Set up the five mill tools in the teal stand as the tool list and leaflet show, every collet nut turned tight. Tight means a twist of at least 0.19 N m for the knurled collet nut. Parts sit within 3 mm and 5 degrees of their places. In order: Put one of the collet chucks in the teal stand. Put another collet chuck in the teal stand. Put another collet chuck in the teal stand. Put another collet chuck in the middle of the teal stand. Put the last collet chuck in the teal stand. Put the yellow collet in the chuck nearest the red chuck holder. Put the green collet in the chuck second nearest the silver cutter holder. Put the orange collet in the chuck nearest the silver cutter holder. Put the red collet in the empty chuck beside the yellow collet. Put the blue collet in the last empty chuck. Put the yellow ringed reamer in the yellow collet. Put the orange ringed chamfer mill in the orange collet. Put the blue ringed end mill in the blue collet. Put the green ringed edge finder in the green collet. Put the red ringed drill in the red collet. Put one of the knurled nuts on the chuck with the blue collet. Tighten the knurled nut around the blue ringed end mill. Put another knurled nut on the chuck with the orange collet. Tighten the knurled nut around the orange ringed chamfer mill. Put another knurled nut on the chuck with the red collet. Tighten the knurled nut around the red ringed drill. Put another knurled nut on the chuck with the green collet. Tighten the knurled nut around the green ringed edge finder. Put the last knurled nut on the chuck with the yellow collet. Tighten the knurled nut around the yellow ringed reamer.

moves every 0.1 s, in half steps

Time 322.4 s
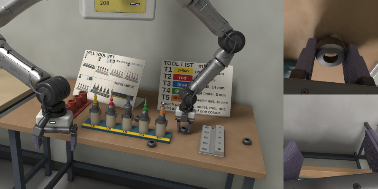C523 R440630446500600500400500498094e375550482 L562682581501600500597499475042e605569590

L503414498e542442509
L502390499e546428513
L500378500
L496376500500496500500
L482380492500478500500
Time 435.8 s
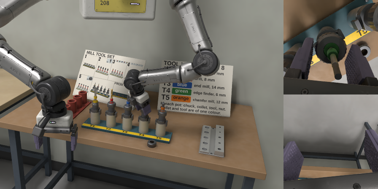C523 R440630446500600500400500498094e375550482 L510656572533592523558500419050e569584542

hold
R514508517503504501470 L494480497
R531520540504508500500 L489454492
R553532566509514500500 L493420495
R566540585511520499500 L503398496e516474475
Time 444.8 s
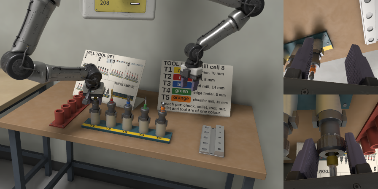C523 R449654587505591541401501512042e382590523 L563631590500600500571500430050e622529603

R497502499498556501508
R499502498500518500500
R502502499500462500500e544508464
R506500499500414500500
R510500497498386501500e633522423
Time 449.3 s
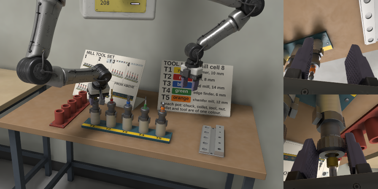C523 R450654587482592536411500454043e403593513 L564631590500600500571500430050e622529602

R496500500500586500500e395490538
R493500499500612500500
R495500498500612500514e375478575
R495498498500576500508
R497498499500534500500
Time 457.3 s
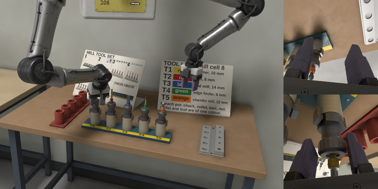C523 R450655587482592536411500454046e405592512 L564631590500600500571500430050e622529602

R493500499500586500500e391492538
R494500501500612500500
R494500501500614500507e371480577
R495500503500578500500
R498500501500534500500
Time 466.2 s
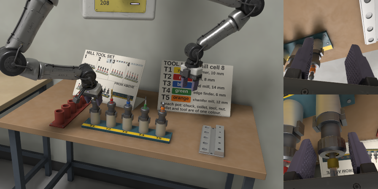C523 R448655587515592537407500537050e376589526 L563631590500600500571500430050e622529603

R503500501500454500500
R506500499500408500500e605518425
R511500496500384500500
R506500499501386502484e646512437
R501500502501420502500
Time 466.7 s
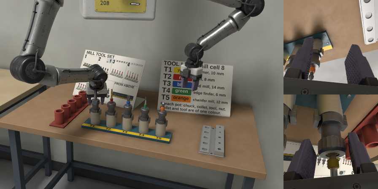C523 R450655587491592539403501476050e401592513 L563631590500600500571500430050e622529603

R501500497500472500500
R496500500501536502500
R494500501500586500500e393492537
R492500502500614500500
R492500502500614500508e367480577
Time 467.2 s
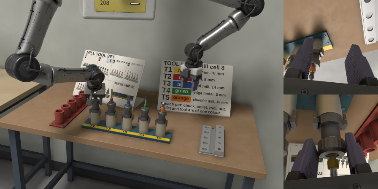C523 R449655587501592540400500503042e388591518 L563631590500600500571500430050e622529603

R495500503500576500500e415484557
R498500501500526500500
R503500501500464500500
R507500501500414500500e598518434
R511500499500386500500
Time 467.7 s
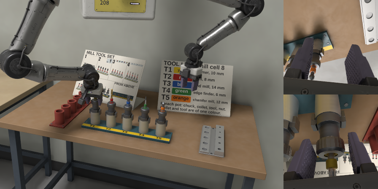C523 R449655588504591540400501507050e386590519 L563631590500600500571500430050e622529602

R509500500500384500484e648514437
R503498501501422502500e597506469
R500498500501472502500e523504501
R494500501501536502500
R494502501500586500500
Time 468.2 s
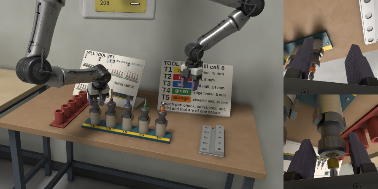C523 R450655588485591538407500463050e400592514 L564631590500600500571500430050e622529602

R493500499499614498500
R493500499499614498514
R493500499499578498500
R499500498499528498507e473492517
R503500498500464500500
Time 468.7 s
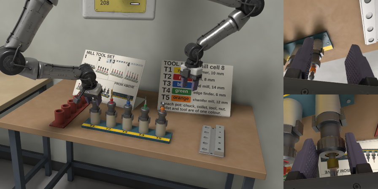C523 R448655588514591538406500535048e375589528 L563631590500600500571500430050e622529603

R508500498500414500500e597520432
R511500499500386500500e632522424
R507500501500386500483e639516438
R503498501500420500500
R502498499500472500500
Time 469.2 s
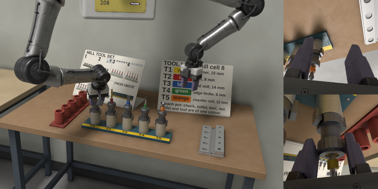C523 R450655587483592536410501456042e402593514 L564630590500600500571500430050e622529602

R497498499500536500500
R496498500500586500500e396490540
R494500501500614500490
R494500501500614500515e375478575
R496498500502576499509
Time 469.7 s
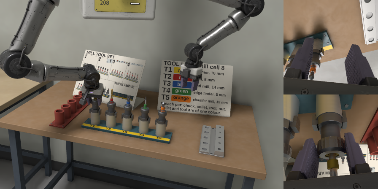C523 R449655587510592539403501523041e379590526 L563631590500600500571500430050e622529602

R499498498503526501500
R504500500501462502500
R507500501498412501500e596520435
R511500499500386500500
R506500499501386502484e638516436
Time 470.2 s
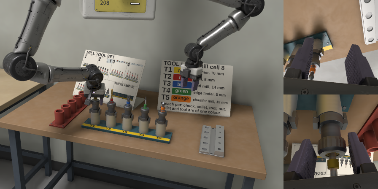C523 R449655587495592540401501486050e391592518 L563631590500600500571500430050e622529602

R503500501501422502500
R502500499500472500500
R497500499500536500500
R495500498500586500500e397490537
R494500501500612500500
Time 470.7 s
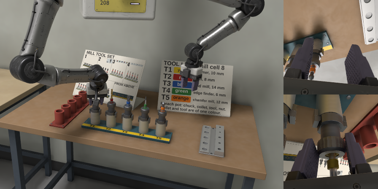C523 R449655587493591540402501482042e392592517 L563631590500600500571500430050e622529603

R494500501500612500514e377478576
R496500500500576500508
R497500499500528500500
R503500498500464500500
R507500501500412500500e597520432
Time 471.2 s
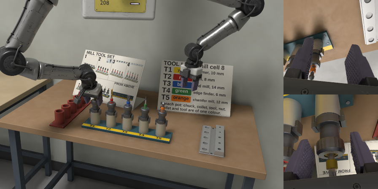C523 R448655588511591539403501526055e378589526 L563631590500600500571500430050e622529602

R511500499498386501500
R509500500499384503484e643518436
R503500501501422502500e600508462
R502500499501472502500
R497500499500536500500
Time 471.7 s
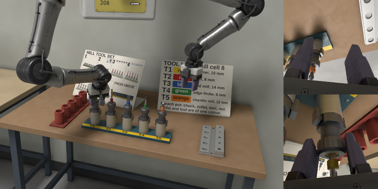C523 R450655587482591536411500454043e403593513 L563631590500600500571500430050e622529602

R496500500500586500500e394490539
R493500499500614500500
R493500499500612500515e376478577
R496500500500576500508
R499500498501526502500
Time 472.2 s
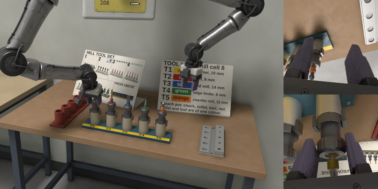C523 R448655587515591538406501534042e376589528 L563631590500600500571500430050e622529603

R502500499501462502500
R506498499500412500500e597520432
R510498501500386500500
R507500501498386501484e641516437
R503500501499422503500
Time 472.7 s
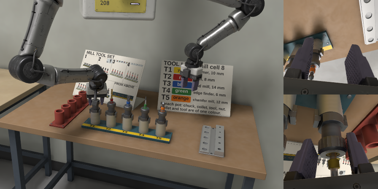C523 R450655587491592539403501476046e398593515 L563631590500600500571500430050e622529603

R503500498501472502500
R497500499500536500500
R496500500500586500500e395490538
R494500501502612499490
R495500498500612500515e376478574
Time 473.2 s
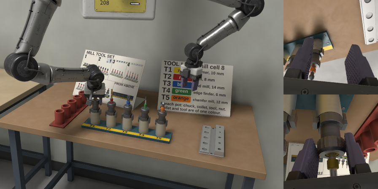C523 R449655587502591540400501503041e386591521 L563631590500600500571500430050e622529603

R496500500501576502509
R497500499501534502500
R499500498500510500500
R499500498500502500500
hold
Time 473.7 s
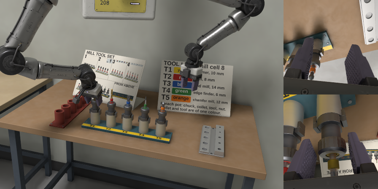C523 R448655587516591537407501538050e375588529 L563631590500600500571500430050e622529602

R501500502
hold
hold
R503500501500454500500
R505500502500408500500e601522427
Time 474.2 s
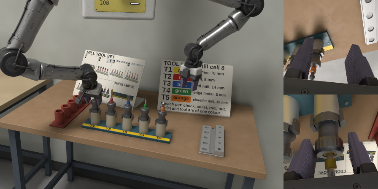C523 R448655588508591540401501517050e378589526 L563631590500600500571500430050e622529602

R511500496500382500500
R508500498501384502484e643516436
R503500501501422502500e600506465
R502500499498472501500
R493500499500536500500
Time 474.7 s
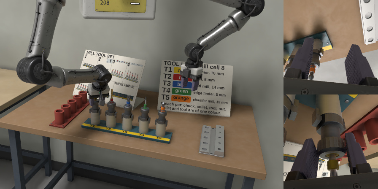C523 R450655587483592536410500456043e404593513 L563631590500600500571500430050e622529602

R496498500502588499500e394490539
R494498501502614499500
R494498501500614500508e376480577
R497498502500578500500
R498498501501526502500
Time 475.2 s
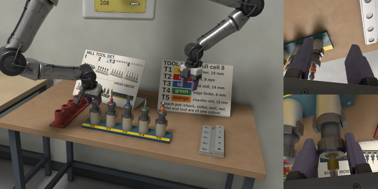C523 R448655587515592537406501535042e376589527 L563631590500600500571500430050e622529603

R503500501501464502500
R507500501500414500500e595518433
R511500499500386500500
R508500498500384500484e643516436
R503500501501422502500
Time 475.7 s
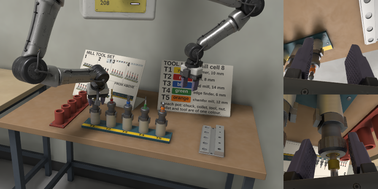C523 R450655588485592537409501459051e399593515 L563631590500600500571500430050e622529603

R499500498499472503500
R493498499501536502500
R496500500500586500500e395490538
R492500502500614500500
R494500501500614500509e373478576
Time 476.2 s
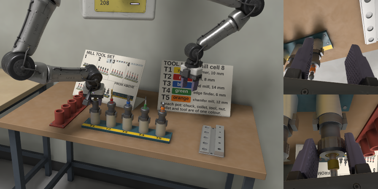C523 R449655587501592540400500503041e386591521 L563631590500600500571500430050e622529603

R497500502500576500500
R498500501500526500500
R503500501500464500500
R507500501500414500500e595518433
R511500499500386500500
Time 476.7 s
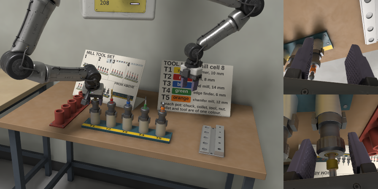C523 R449655587500592540400501497050e384591521 L563631590500600500571500430050e622529603

R509500500501384502484e643516436
R503500501501422502500e600508462
R500500500501472502500
R493500499501536502500
R495500498500586500500e394490539
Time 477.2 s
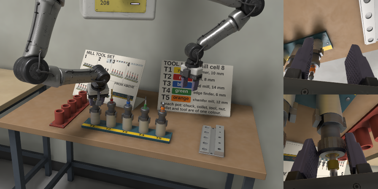C523 R450655587488591539404500472043e400593514 L564631590500600500571500430050e622529603

R494500501499614498500
R494500501500614500507e373478576
R497500502500578500500
R498500501500528500500
R503500501500464500500
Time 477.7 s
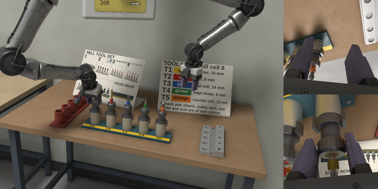C523 R448655587513591538405500532045e376589527 L563631590500600500571500430050e622529602

R506500499500414500500e597518432
R511500499500386500500
R508500498500384500485e643516436
R503498501501422502500e599508463
R500500500499472503500
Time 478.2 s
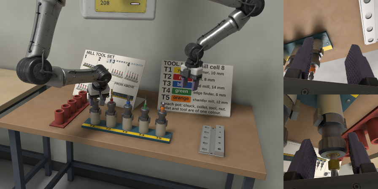C523 R450655587482591536411501454047e403593513 L564631590500600500571500430050e622529603

R494500501501536502500
R494500501500586500500e393490537
R494500501500614500500
R494500501500614500508e371478577
R494500501500578500500
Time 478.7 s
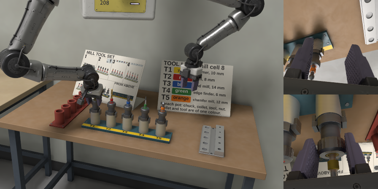C523 R448655587512591539404500529042e380590524 L563631590500600500571500430050e622529602

R498500501499530498500
R502500499498466501500e538508470
R506500499500414500500
R512500498500386500500e633520423
R507500501500386500484e642516439
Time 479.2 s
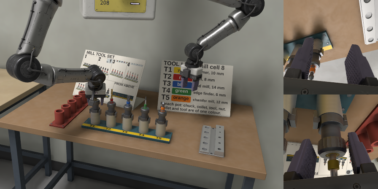C523 R449655587495591540401501485050e392592517 L563631590500600500571500430050e622529602

R503500501501422502500
R500500500501472502500
R496500500500536500500
R496500500500588500500e394490539
R492500502500614500500
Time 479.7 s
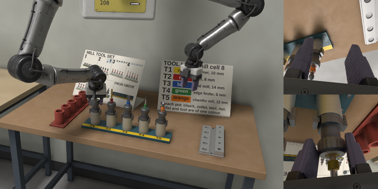C523 R449655587497591541400500491043e394592516 L563631590500600500571500430050e622529603

R494500501500614500508e371480577
R495500498500578500500
R499500498500528500500
R503500498497466499500
R507500501499416498500e595518435
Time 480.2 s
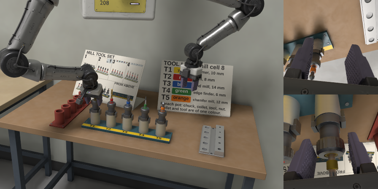C523 R448655588507592540401501517050e379590525 L563631590500600500571500430050e622529603

R509500500500388500500
R508500498501384502484e645514435
R503498501501422502500e603506463
R502500499
R496500500500528500500
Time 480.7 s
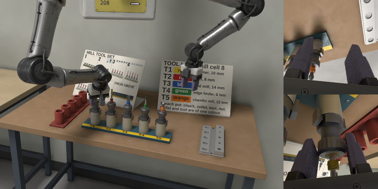C523 R450655587482591536411501455043e405592512 L563631590500600500571500430050e622529602

R496500500500564500500
R496500500500556500500
R497500499500526500500
hold
R499500498498504501500
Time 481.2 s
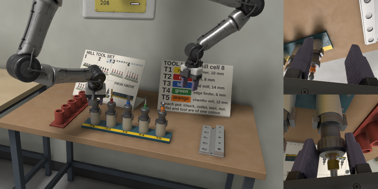C523 R449655587494591540401501484042e392592517 L563631590500600500571500430050e622529603

hold
R499500498500504500490
hold
R499500498500502500500
R499500498500502500514
R499498498500502500508
R500498500500494500500e511500491
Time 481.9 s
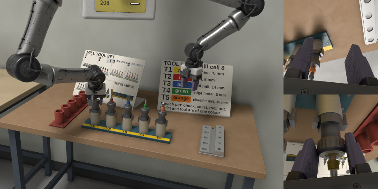C523 R449655587495591540401501485042e392592517 L563631590500600500571500430050e622529603

R502498499498464501500e552504478
R504498500498434501487
R507498501500446500500
R501500502501482502500
R496500500502540499500e454496512
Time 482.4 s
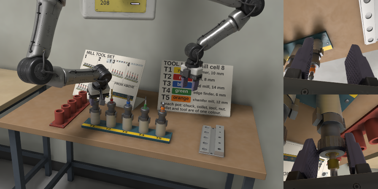C523 R450655587482592536411500454042e404593513 L563631590500600500571500430050e622529602

R496500500500586500500
R494500501500612500490e365484562
R494500501500616500514
R496500500500580500507
R497500499500528500500
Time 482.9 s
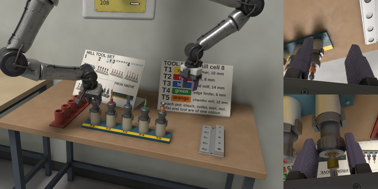C523 R448655587512591539404500529042e377589527 L563631590500600500571500430050e622529602

R505500497497466499500e539508467
R508500498499416498500
R511500499500386500500e636520424
R505500502501384502485e644516438
R503500501499422503500
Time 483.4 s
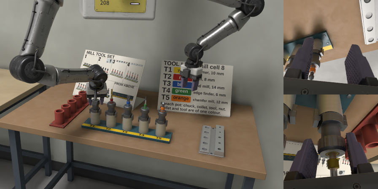C523 R449655588487591538406501466042e400592514 L563631590500600500571500430050e622529603

R502500499500472500500
R498500501500536500500
R497500499500586500500e395490538
R493500499500614500490
R495500498500614500514e370478575
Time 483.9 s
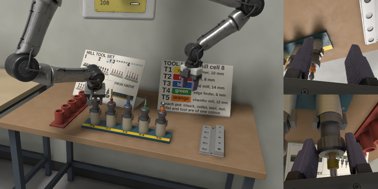C523 R449655587501591541400500502042e387591520 L563631590500600500571500430050e622529603

R496500500500578500508
R499500498499528498500
R503502498499466498500e536508471
R505500502500416500500
R511500499500388500500e634520425
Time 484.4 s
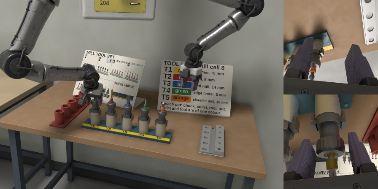C523 R449655587503591540400501507050e385591520 L563631590500600500571500430050e622529603

R507498501500386500484e644514438
R503500498498420501500
R500500500501472502500
R498500501501536502500
R496500500500586500500e395490538
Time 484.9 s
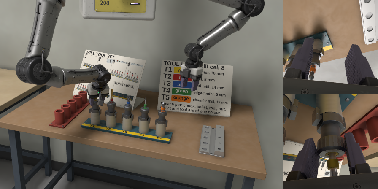C523 R450655588485591538407500464041e401592513 L564631590500600500571500430050e622529603

R493500499500614500490
R495500498500614500514e368480576
R496500500500578500507
R499500498499528498500
R503500498497464499500e538506470
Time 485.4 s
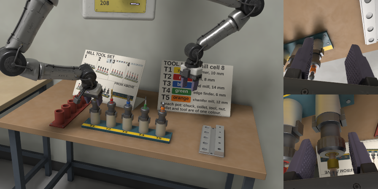C523 R448655587514591538406500535055e376589526 L563631590500600500571500430050e622529603

R507500501500414500500
R511500499500386500500e636518424
R507500501500386500485e642514439
R503500501499422503500
R502500499501472502500
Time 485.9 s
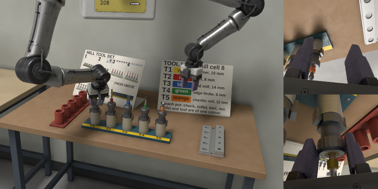C523 R450655587483592536410500456042e404592512 L563631590500600500571500430050e622529602

R497500499500536500500
R496500500500586500500e394492536
R493500499500614500490
R493500499500614500514e370480575
R496500500500578500507
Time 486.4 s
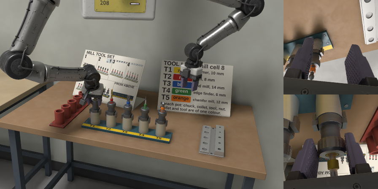C523 R449655587509591539402500522042e381590523 L563631590500600500571500430050e622529603

R498500501500528500500
R504500500500464500500
R507500501500414500500e598518434
R511500499500386500500
R507500501500384500485e646514437
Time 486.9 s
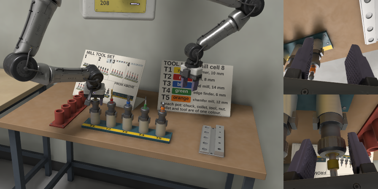C523 R449655587495592540401501486050e393592516 L563631590500600500571500430050e622529603

R503500501501422502500
R502500499500472500500
R497500499500536500500
R497500499500586500500e395490538
R495500498500612500490
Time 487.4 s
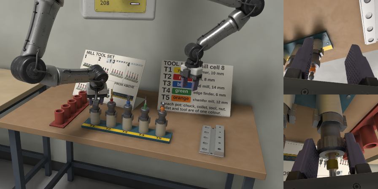C523 R449655588493591540402501481042e395592515 L563631590500600500571500430050e622529603

R495500498500614500514e370480575
R496500500500578500507
R497498499498534501500
R499498498498512501500
hold
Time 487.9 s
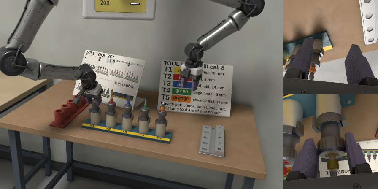C523 R448655587515592537407501536042e376589527 L563631590500600500571500430050e622529603

hold
hold
R500500500
hold
hold
hold
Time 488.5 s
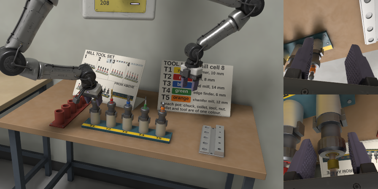C523 R448655587516591537407501538050e376589527 L563631590500600500571500430050e622529603

R503500501500454500500
R505500502500406500500e605518425
R511500496500382500500
R508500498501386502485e646514434
R502500499501422502500
